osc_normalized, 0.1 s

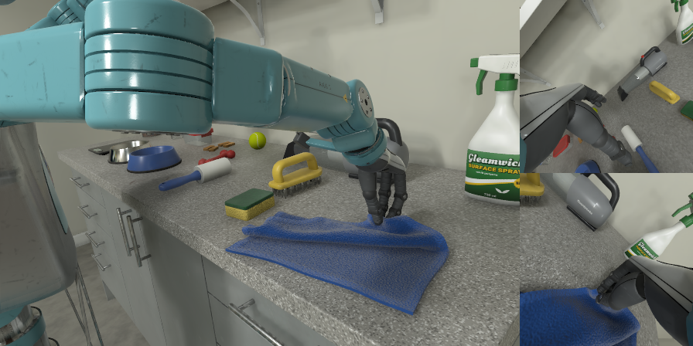R 553 -481 31, 0 0 -100, 100 -9 0, 0, tips 15 38 125, 22 53 126, 4 52 125. L 473 -23 344, 0 0 -100, -100 0 0, 96, tips 15 12 123, 21 -106 124, 4 -106 125. Camera 68 -784 291, 58 76 -29, 77 -63 -11

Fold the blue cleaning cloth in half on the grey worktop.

[-0.052, 0.009, 0.096, 0.000, 0.008, 0.060, 1.00, 0.000, 0.000, 0.000, 0.000, 0.000, 0.000, 0.000, 0.000, 0.000, 0.000, 0.000, 0.000, 0.000, 0.000, 0.000, -1.00, 0.000, 0.000, 0.000, 0.000, 0.000, 0.000, 0.000, 0.000, 0.000]
